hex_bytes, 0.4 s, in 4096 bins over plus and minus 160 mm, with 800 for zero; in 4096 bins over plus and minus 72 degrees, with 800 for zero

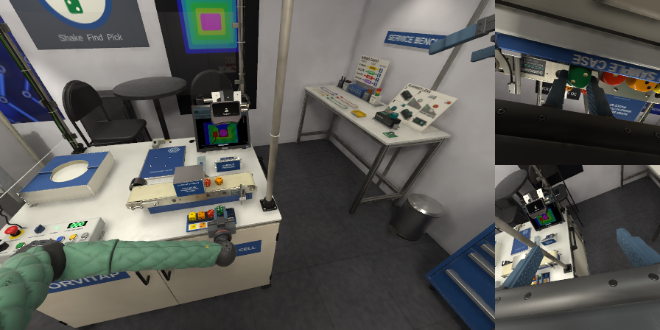R 438 59 455, -22 49 84, 98 14 17, 110. L -125 691 552, -19 7 98, -98 0 -19, 29. Base. Camera 1603, 0 62 79, 100 0 0

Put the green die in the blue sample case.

8007FA7F880080080000088081880E800800800FFF800800800
